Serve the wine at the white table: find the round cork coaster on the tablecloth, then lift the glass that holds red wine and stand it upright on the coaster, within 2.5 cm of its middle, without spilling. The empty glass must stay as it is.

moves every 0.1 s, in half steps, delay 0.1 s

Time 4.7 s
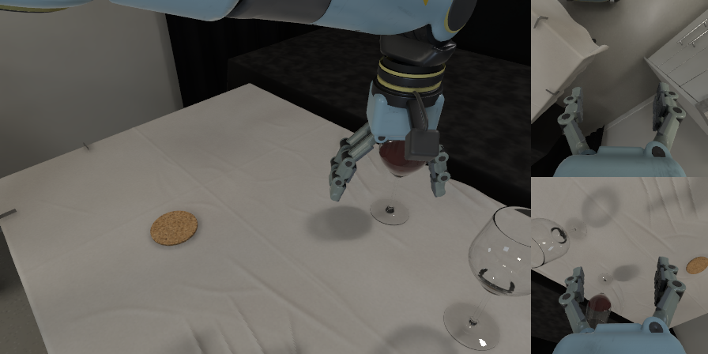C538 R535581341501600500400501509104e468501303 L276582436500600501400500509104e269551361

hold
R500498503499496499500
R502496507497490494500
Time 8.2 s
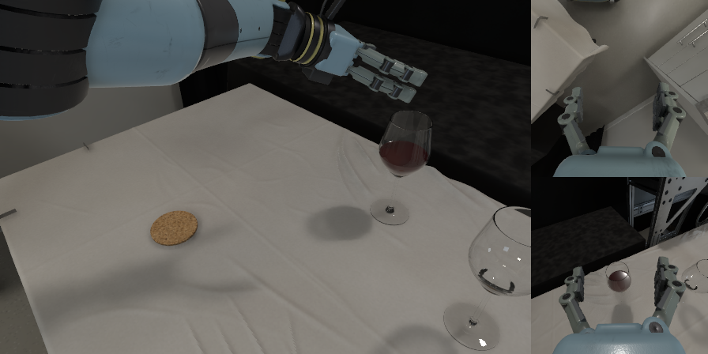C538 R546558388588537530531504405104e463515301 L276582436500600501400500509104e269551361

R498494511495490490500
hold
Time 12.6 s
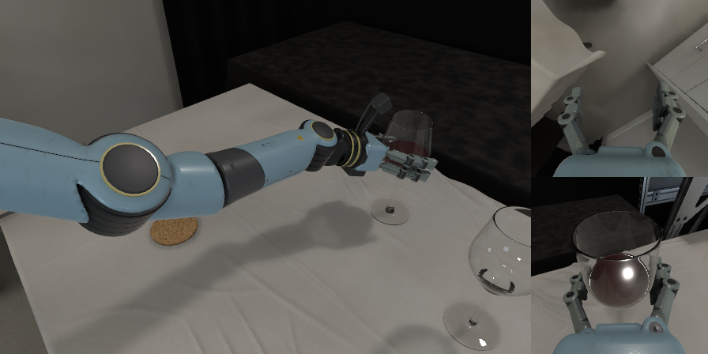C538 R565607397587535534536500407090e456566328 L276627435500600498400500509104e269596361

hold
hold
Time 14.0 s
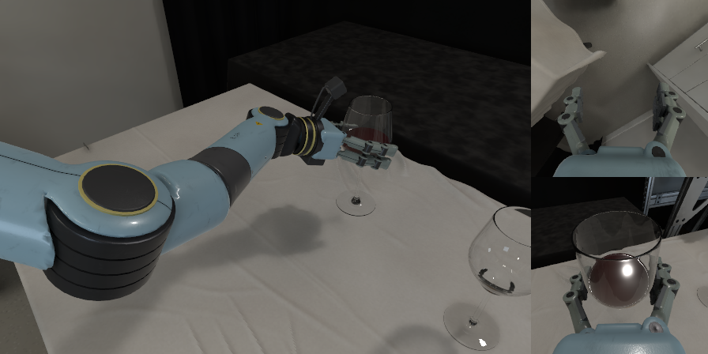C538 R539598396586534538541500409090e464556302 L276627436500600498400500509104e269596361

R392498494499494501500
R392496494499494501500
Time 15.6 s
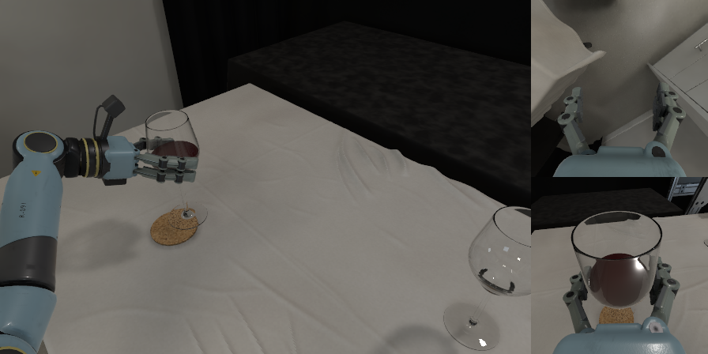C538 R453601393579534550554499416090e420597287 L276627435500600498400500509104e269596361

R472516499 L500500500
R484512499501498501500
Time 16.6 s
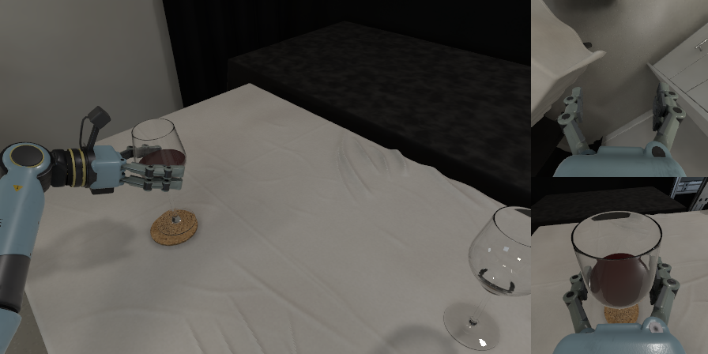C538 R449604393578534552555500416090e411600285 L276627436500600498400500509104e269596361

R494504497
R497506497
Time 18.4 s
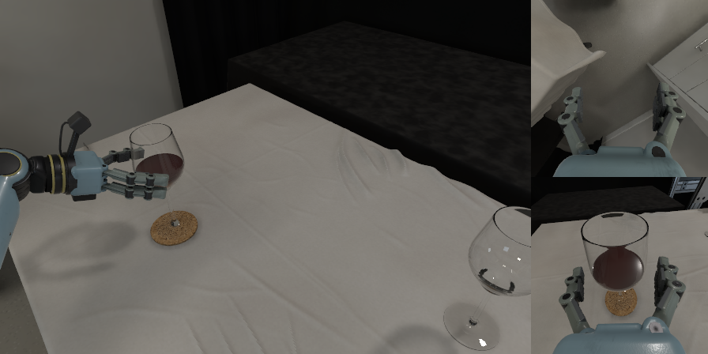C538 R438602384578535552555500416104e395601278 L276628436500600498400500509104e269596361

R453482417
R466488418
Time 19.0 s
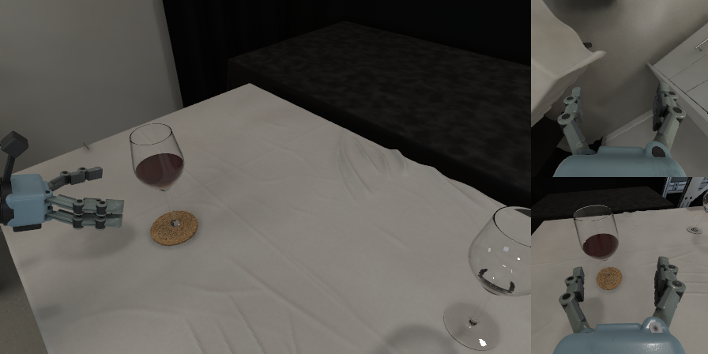C538 R431600367578535552555500417104e375591260 L276627435500600498400500509104e269596361

hold
hold
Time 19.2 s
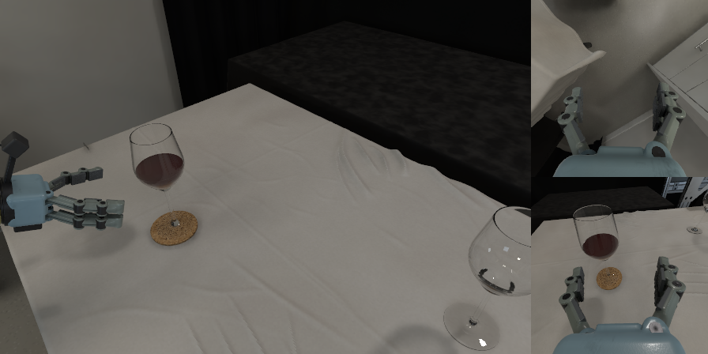C538 R431600368578535552555500417104e375591260 L276627436500600498400500509104e269596361

hold
hold
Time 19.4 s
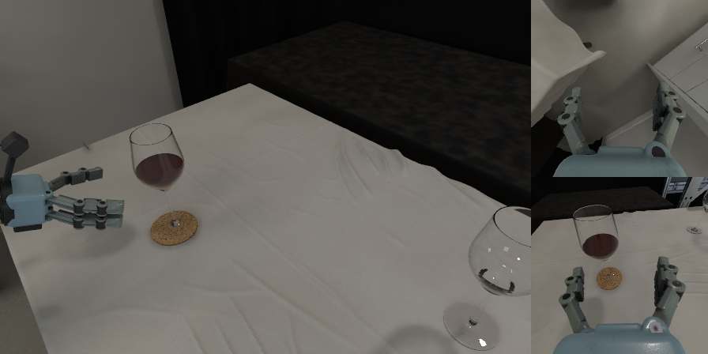C538 R431600368578535552555500417104e375591260 L276627436500600498400500509104e269596361

hold
hold
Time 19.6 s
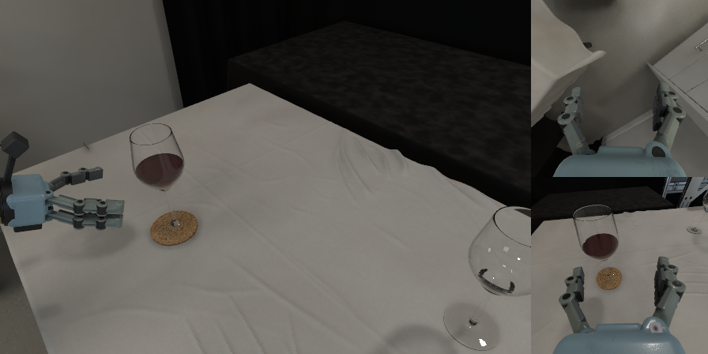C538 R431600368578535552555500417104e375591260 L276627436500600498400500509104e269596361

hold
hold
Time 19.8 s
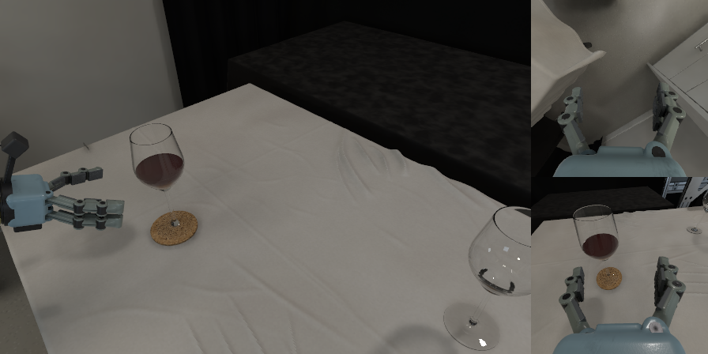C538 R431600368578535552555500417104e375591260 L276627436500600498400500509104e269596361

done
